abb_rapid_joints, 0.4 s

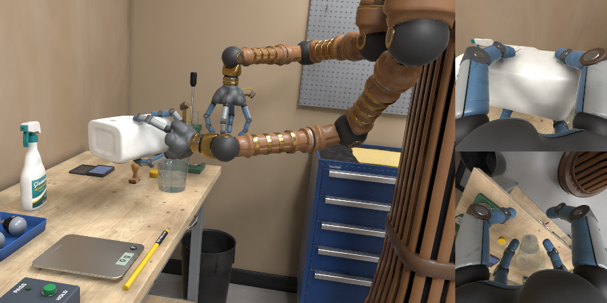R joints 67 84 -98 120 81 -86 -35, 576 -332 1111, 0 0 -100, 3 100 0, 90, tips 0 -55 179, 55 0 179, 0 55 179, -55 0 178. L joints -86 53 110 108 44 -47 44, 789 -14 1139, 96 -29 -1, -18 -63 75, 139, tips 0 76 179, 67 13 178, -17 -83 179, -83 -20 178. Torso joints 505. Camera 344 1256 1432, 13 -96 -24, -98 -16 8
T_ROB_R: MoveAbsJ [66.9,84.4,-98.1,119.7,80.7,-85.7,-35.0], vmax, fine, tool0;
T_ROB_R: g_MoveTo 90.1;
T_ROB_R: Set_thumb [0.0,-54.7,178.9];
T_ROB_R: Set_index [55.1,0.1,179.4];
T_ROB_R: Set_middle [-0.3,54.9,178.6];
T_ROB_R: Set_ring [-54.9,-0.4,178.4];
T_ROB_L: MoveAbsJ [-86.0,53.1,109.5,107.5,44.2,-46.6,43.8], vmax, fine, tool0;
T_ROB_L: g_MoveTo 138.8;
T_ROB_L: Set_thumb [0.0,75.6,178.9];
T_ROB_L: Set_index [66.8,13.0,178.1];
T_ROB_L: Set_middle [-17.1,-82.7,178.5];
T_ROB_L: Set_ring [-83.5,-19.7,177.8];
Set_torso [505.1];

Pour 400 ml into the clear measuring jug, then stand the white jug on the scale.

T_ROB_R: MoveAbsJ [67.0,84.4,-98.1,119.8,80.7,-85.7,-35.0], vmax, fine, tool0;
T_ROB_R: Set_thumb [0.0,-54.9,178.5];
T_ROB_R: Set_index [55.4,0.1,179.2];
T_ROB_R: Set_middle [-0.4,55.0,178.6];
T_ROB_R: Set_ring [-54.5,-0.4,178.5];
T_ROB_L: MoveAbsJ [-82.8,58.7,112.5,108.7,39.0,-52.4,55.6], vmax, fine, tool0;
T_ROB_L: g_MoveTo 124.1;
T_ROB_L: Set_thumb [0.0,41.7,172.3];
T_ROB_L: Set_index [22.8,0.1,164.4];
T_ROB_L: Set_middle [0.3,-32.4,170.5];
T_ROB_L: Set_ring [-30.2,0.0,169.0];
